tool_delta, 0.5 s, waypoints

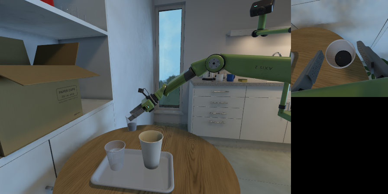R -86 265 714, -81 59 -2, -3 0 100, 83. Camera 1130, -1 22 98, 100 3 0

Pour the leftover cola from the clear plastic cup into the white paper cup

R499499499500500500481
